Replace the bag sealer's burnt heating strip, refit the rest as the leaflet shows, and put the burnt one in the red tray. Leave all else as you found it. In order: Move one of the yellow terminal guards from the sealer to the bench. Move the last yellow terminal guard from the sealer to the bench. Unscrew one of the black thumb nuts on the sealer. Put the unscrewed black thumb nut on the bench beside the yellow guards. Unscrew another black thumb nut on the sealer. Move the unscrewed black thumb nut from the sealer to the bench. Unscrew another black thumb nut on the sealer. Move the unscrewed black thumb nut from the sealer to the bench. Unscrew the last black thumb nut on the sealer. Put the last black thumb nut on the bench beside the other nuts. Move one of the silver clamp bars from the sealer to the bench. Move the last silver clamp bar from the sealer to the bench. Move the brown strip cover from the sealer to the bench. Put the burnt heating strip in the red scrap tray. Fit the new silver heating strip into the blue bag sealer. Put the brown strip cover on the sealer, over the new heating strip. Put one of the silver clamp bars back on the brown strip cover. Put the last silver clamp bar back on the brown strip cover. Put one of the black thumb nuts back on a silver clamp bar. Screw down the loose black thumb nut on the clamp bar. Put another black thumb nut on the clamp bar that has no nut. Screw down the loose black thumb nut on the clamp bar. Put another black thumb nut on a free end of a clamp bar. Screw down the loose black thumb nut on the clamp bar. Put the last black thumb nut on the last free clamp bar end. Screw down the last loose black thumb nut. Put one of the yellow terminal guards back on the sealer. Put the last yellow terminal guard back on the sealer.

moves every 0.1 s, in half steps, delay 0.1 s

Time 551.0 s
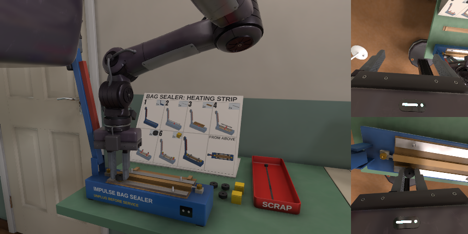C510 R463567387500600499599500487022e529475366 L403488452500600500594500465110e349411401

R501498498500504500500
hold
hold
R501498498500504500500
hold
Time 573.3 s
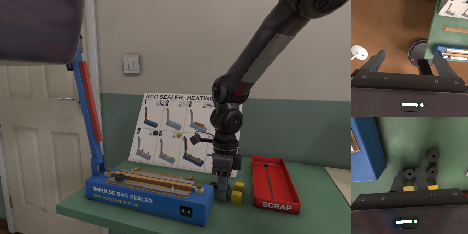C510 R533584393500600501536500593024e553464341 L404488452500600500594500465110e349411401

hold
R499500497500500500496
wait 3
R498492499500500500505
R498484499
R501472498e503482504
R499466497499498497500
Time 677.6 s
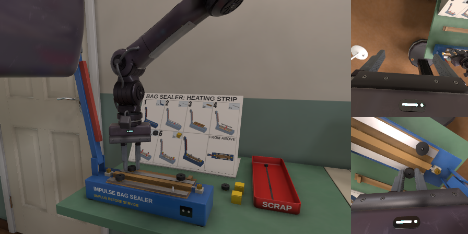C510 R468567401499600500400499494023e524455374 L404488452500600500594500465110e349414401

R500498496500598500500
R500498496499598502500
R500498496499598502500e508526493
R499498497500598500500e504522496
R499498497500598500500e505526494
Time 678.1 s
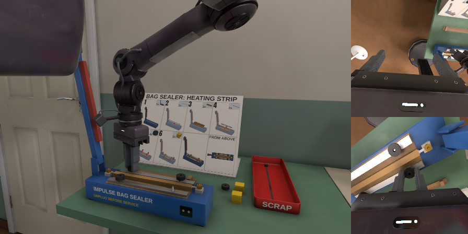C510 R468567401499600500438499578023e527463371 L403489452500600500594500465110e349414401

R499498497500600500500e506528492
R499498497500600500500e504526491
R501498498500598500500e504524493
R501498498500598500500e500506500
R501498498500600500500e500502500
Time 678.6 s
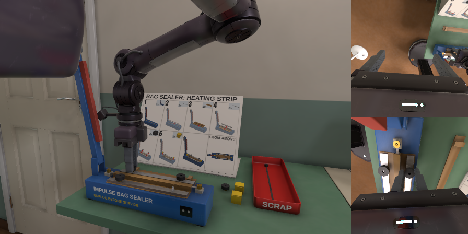C510 R469567401500600501519499598023e529471369 L404488452500600500594500465110e350414400

R501498498500600500500e496494503
R501498498502598501500e497498501
R501498498502598501500e497500501
R501498498500596500500e496500503
R501498498500582500500e498506499
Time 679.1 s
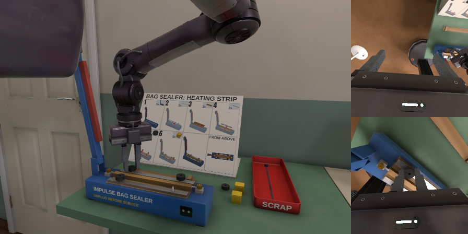C510 R469567401501600501594499533023e529470369 L403488452500600500594500465110e350414401

R501498498500564500500e499512497
R501498498500536500500
hold
hold
hold
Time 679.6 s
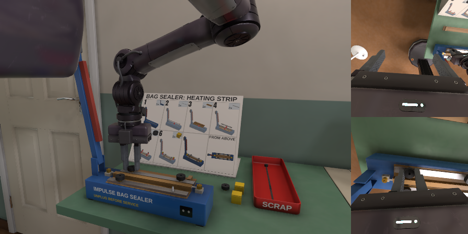C510 R469567401501600500599499485023e529472368 L403488452500600500594500465110e350414401

R501498498500500500514
R501498498500500500509
hold
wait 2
R502500496
R502500496500486500500
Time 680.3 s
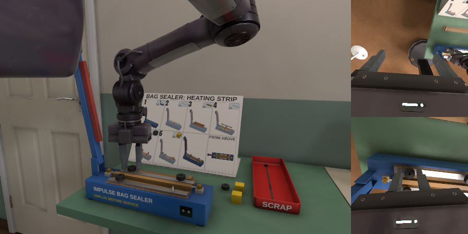C510 R468567401501600500599499485032e529472368 L403488452500600500594500465110e350414401

R502500496500462500500
R502498496502436501500
R499498497502416501500e496476509
R499498497500406500500e492472512
R501498498500402500500e490472511
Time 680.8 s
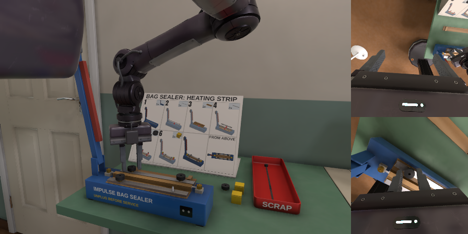C510 R468567401500600501592499539032e529469369 L403488452500600500594500465110e350414401

R502498496500400500500
R501498498500400500500
R499500497500402500500
R502500496502402501500e488468510
R502498496500402500500
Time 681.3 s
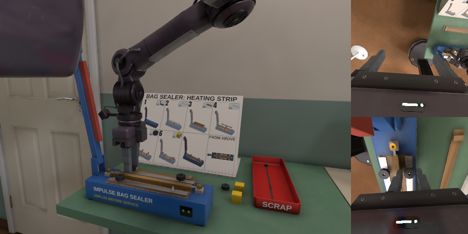C510 R468567401500600500521500598032e526462372 L403488452500600500594500465110e350414401

R501496498500402500500
R501498498500402500500
R502500496500402500500e482470509
R501498498502402501500e480468508
R501498498502400501500e478470509
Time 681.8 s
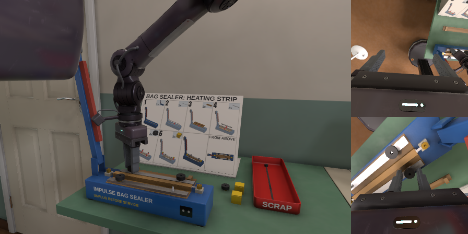C510 R468567401499600500433500574032e522453374 L403488452500600500594500465110e350415400

R502500496500400500500e475472510
R501500498500402500500e487486505
R501500498500402500500e492496503
R502498496500402500500e497502501
R501498498500402500500e502502501
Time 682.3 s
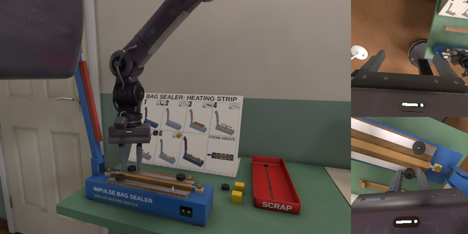C510 R468567401500600499401500487032e517447376 L403488452500600500594500465110e350414400

R502500496500402500500e497500501
R501498498500410500500e497500501
R499498497500426500500e502504501
R501498498499452502500
R502502496499478502500
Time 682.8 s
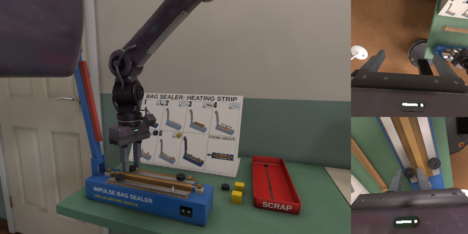C510 R468567401500600499441499419032e517447376 L403488452500600500594500465110e350414400

R502500496
hold
hold
R499496497
R499496497500502500496
R499496497
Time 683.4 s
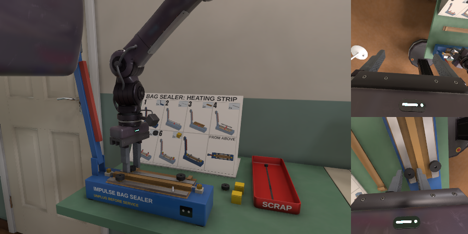C510 R468567401500600499446499416032e517446376 L403488452500600500594500465110e350414401

hold
hold
R502500496503500499496
hold
R500500496500500500496
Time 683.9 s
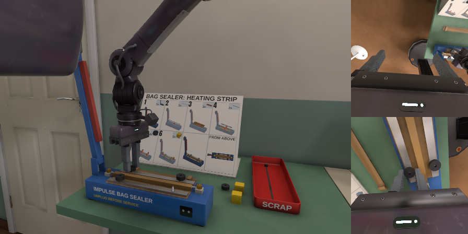C510 R468567401500600499445500416025e517446376 L403488452500600500594500465110e350414401

hold
hold
hold
R500498496499524502500
R500498496499554502500
R500498496500576500500
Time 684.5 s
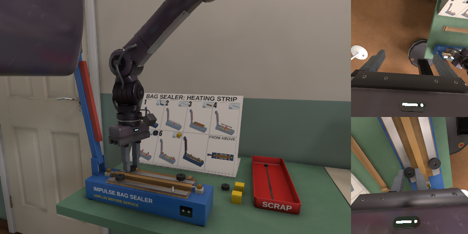C510 R468567401500600500439500421024e518447376 L403488452500600500594500465110e349414401

R500498496500592500500
R498500495499598502500
R498500495499600502500e517530493
R498500495499600502500
R498500495499600502500
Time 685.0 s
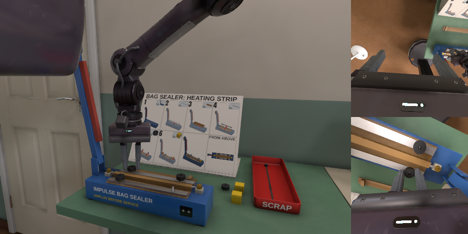C510 R468567401500600500400500503024e523455374 L404488452500600500594500465110e349414401

R498500495499600502500
R498500495500600500500
R497500496500600500500e508528493
R497500496499600502500e505526494
R497500496499600502500e506528492
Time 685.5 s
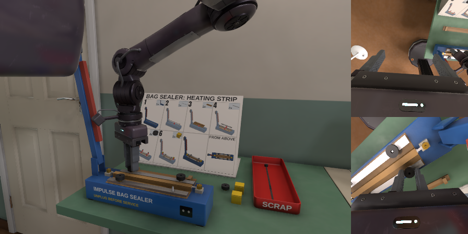C510 R468567401500600501445500583024e527463371 L404489452500600500594500465110e349414401

R497500496499600502500e506528492
R497500496500600500500
R497500496502602501500
R497500496501602503500e501508498
R497498496499600502500e497500501
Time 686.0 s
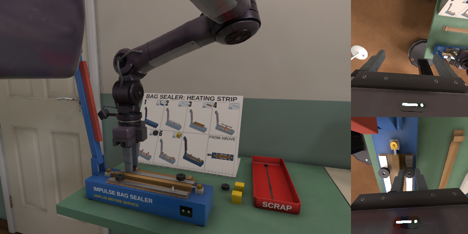C510 R469567401500600501537499593024e529471369 L404488452500600500594500465110e350414400

R497498496500600500500e496496504
R497498496500600500500e496500503
R497498496499600502500e497500501
R499498497501596503500e497498501
R499498497502582501500e501508498
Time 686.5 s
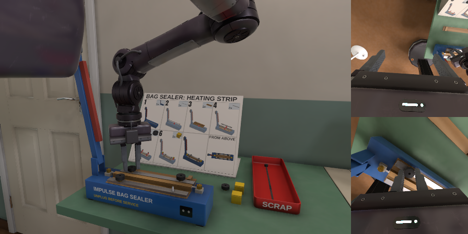C510 R469567401501600500597499523024e528470369 L404488452500600500594500465110e350414400

R499498497500564500500e501514498
R499498497499536502500
hold
hold
hold
R499498497500500500515
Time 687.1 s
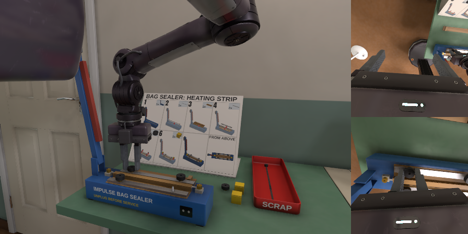C510 R469567401501600500599499484024e529471369 L404488452500600500594500465110e350415400

R499498497500500500508
hold
hold
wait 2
R501500498502496501500
R501500498502474501500
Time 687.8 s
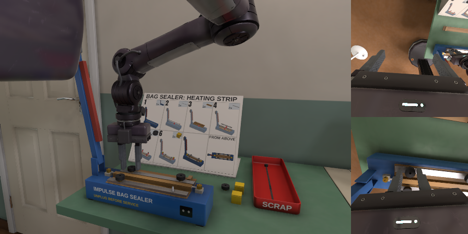C510 R468567400501600500599499484032e528471369 L403488452500600500594500465110e350415400

R504500497500450500500
R501498498500426500500
R501498498500408500500e494474508
R501498498500402500500e490468511
R499500497500402500500e490472511
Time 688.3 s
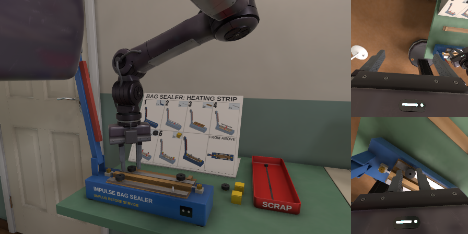C510 R468567401500600500592499539032e528468370 L403488452500600500594500465110e350414400

R500500496500402500500e491476509
R502498496500402500500e491470509
R501498498502402501500
R501498498502400501500
R501498498500400500500
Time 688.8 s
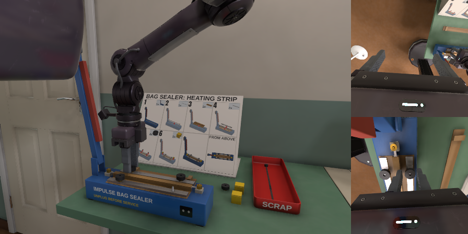C510 R468567401500600501522499598032e525460372 L403489452500600500594500465110e350415400

R500500496500402500500e481470511
R501498498500402500500e479468510
R501498498500402500500e479470510 Le508498502
R500498496500402500500e480472508
R501498498502400501500e476468508
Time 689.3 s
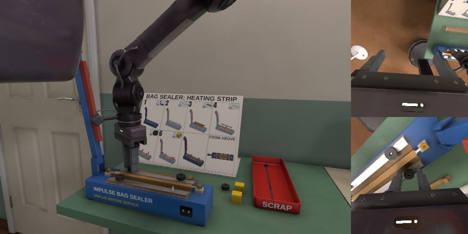C510 R468567401499600500433500574032e521452375 L403489452500600500594500465110e350414400

R502502496500400500500e479476507
R502498496500402500500e489490504
R501498498500402500500e502502501
R503498499500402500500e497500501
R503498499500402500500e500500500
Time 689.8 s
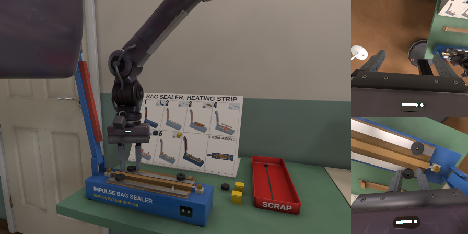C510 R467567400500600499401500487032e517447376 L403488452500600500594500465110e350414400

R500500496500404500500e497500501
R499500497500418500500e502504501
R501498498500436500500e502502501
R503498499500464500500e497498501
R502500496e497500501
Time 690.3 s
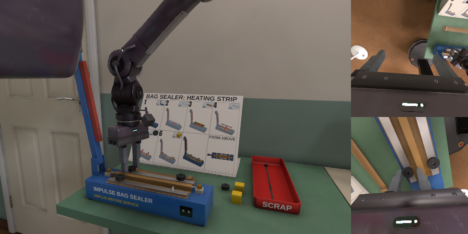C510 R468567401500600499442499419032e517446376 L403488452500600500594500465110e350414400

hold
hold
R503500499
R504500502502500501495
hold
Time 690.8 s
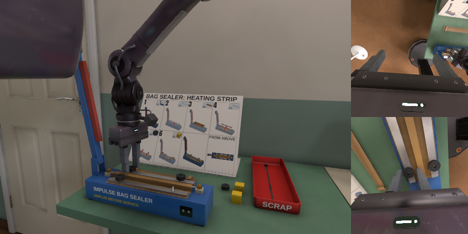C510 R468567401501600499446499416032e516446376 L403488452500600500594500465110e350414400

hold
hold
R502498496500500500495
hold
R503498499500500500495
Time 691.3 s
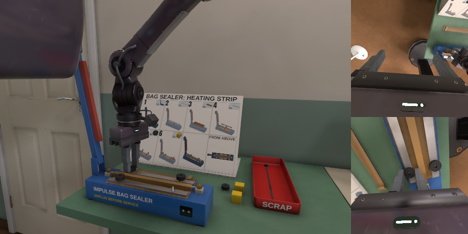C510 R468567401500600499446500416024e517446376 L403488452500600500594500465110e350414400

hold
R503498499500502500495
hold
R503498499500500500500
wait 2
R503498499500516500500
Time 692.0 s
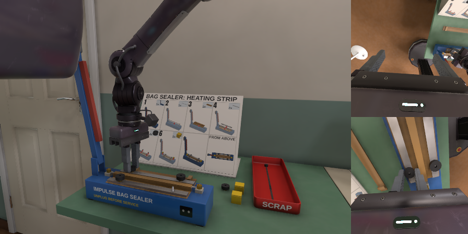C510 R468567401500600499445499416023e517446376 L403488452500600500594500465110e350414400

R501498498500536500500
R501498498500550500500
R501498498502560501500
R501498498502564501500
R501496498500564500500
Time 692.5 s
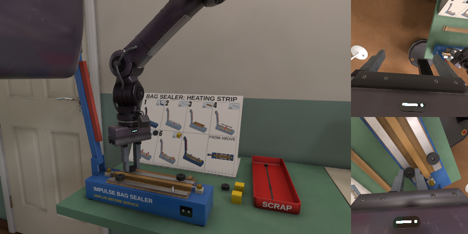C510 R468567401500600499419499441023e520450375 L404488452500600500594500465110e350414400

R501498498500564500500e508514497
R501498498500564500500
R501498498500564500500
R501498498500564500500
R501498498500564500500
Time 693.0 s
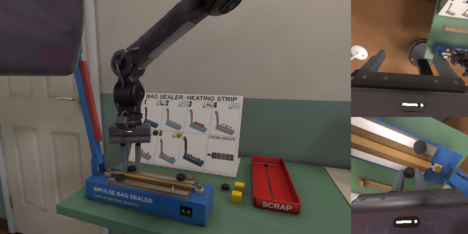C510 R468567401499600499400499499023e523455374 L403488452500600500594500465110e350413400

R499498497500564500500
R499498497502564501500
R499498497502564501500
R499498497500564500505e504514497
R499498497500562500500
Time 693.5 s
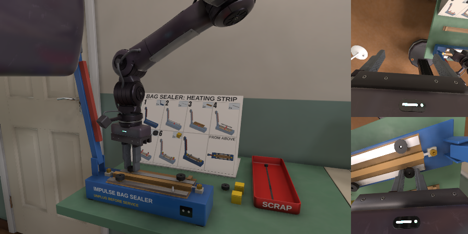C510 R468567401499600500419499558023e526461372 L404488452500600500594500465110e350413400

R499498497500562500500
R498498499500564500500
R498498499502564501500
R498498499502564501500
R498498499502564501505
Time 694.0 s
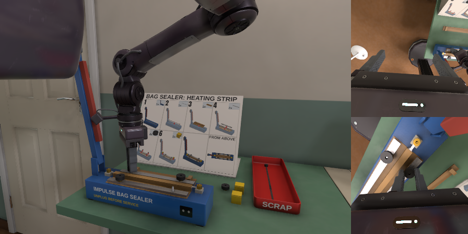C510 R469567401500600500467500595023e528466370 L404488452500600500594500465110e350414400

R500498500502564501500e502512496
R500498500502564501500
R500498500502564501500
R499498502502564501500e499512497
R499498502502564501500e496494504
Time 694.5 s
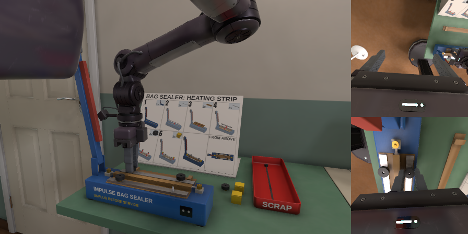C510 R469567401500600500523500597023e529471369 L403488452500600500594500465110e350414400

R499498502502564501500e496494503
R499498502500564500500e498506499
R499498502500566500500e497500501
R499498502502566501500e498494504
R499498502503564499500e499500502
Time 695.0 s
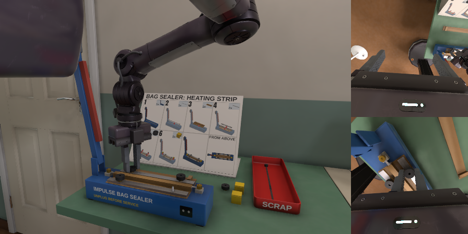C510 R469567401500600500579500561023e528471369 L404488452500600500594500465110e350413400

R499498502503560499500e501510498
R499498502502546501500
R499498502502530501500
R501498498500490500500
hold
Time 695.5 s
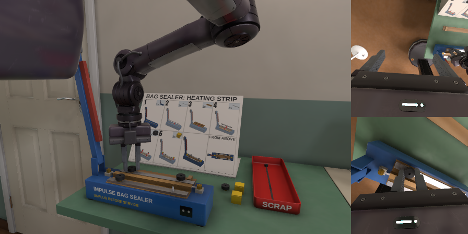C510 R469567401501600500598499518023e529472368 L404488452500600500594500465110e350414400

hold
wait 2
R501498498500498500515
R501498498500498500510
hold
hold
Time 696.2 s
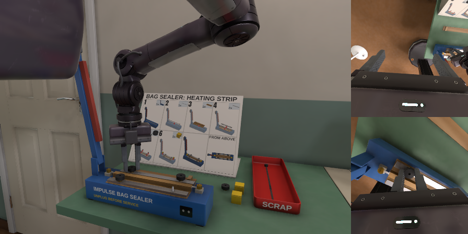C510 R469567401501600499596499526022e528472369 L403488452500600500594500465110e350414400

hold
R500500496
R500500496500490500500
R502500496500466500500
R502498496502438501500
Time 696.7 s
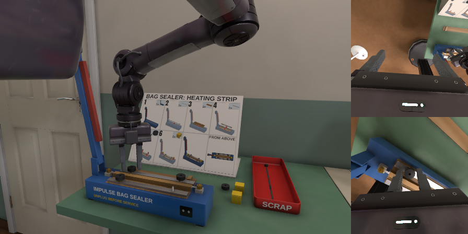C510 R468567401501600499594499533032e528472369 L403488452500600500594500465110e350414400

R500498496502416501500e496474509
R501498498500402500500
R501498498500396500500
R499498497500396500500
R499498497500396500500e488468510
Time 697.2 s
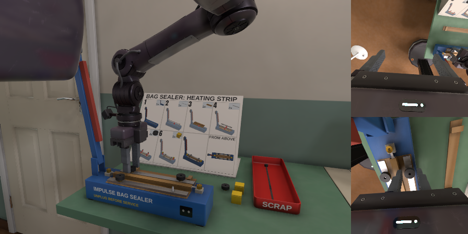C510 R468567401500600500535499594032e527466371 L403488452500600500594500465110e350414400

R501498498500396500500e486468511
R501498498500396500500e486468511
R501498498502404501500e488472510
R501496498502420501500
R500498496500442500500
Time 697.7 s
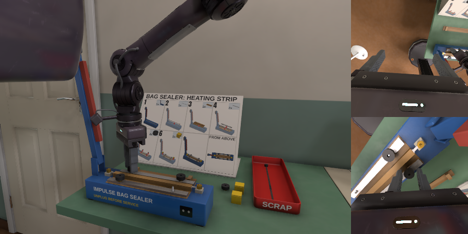C510 R468567401500600501444499583032e524457373 L403488452500600500594500465110e350414400

R500500496500472500500
hold
R504498497500500500500
hold
hold
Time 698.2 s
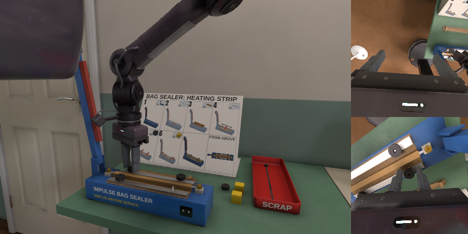C510 R468567401500600501429499570032e523455374 L403488452500600500594500465110e350414400

hold
R504500497500500500468
hold
hold
hold
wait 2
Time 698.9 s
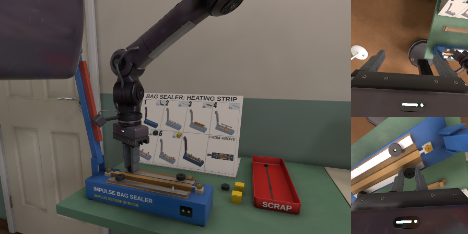C510 R468567401500600500429499570024e523455374 L403488452500600500594500465110e350414400

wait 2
R502498496500506500500
R502498496500512500500
R502498496500516500500
R502498496500514500500
R502498496500510500500
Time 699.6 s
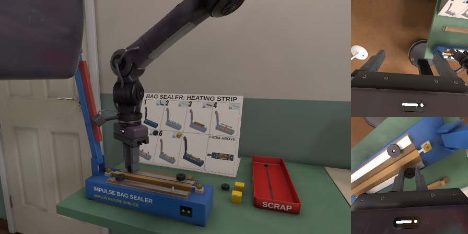C510 R468567401500600501434499575024e524455374 L403488452500600500594500465110e350414400

R502498496500508500500
R502498496500508500500
hold
R502498496500506500500
R502498496500506500500
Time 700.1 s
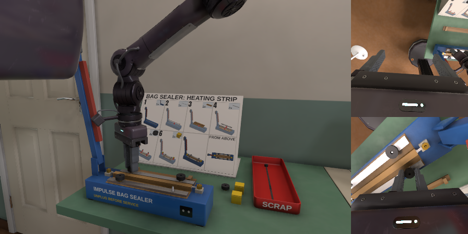C510 R468567401500600501438499579024e524456373 L403488452500600500594500465110e350414400

R502498496500506500500
R502498496500508500500
hold
R502498496500506500500
R502498496500506500500
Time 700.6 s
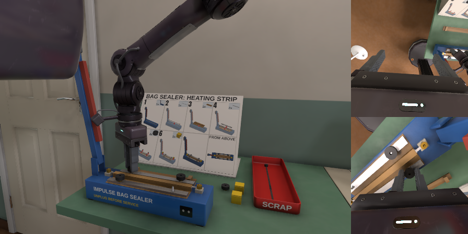C510 R468567401500600501442499581024e524457373 L403488452500600500594500465110e350414400

R502498496500506500500
R502498496500508500500
hold
R502498496500506500500
R502498496500508500500
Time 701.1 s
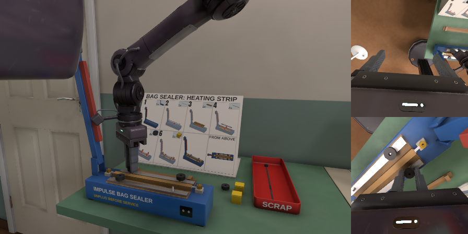C510 R468567401500600501445499584024e525457373 L403488452500600500594500465110e350414400

hold
R502498496500500500500
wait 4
R502498496500502500500
R502498496500506500500
R502498496500510500500
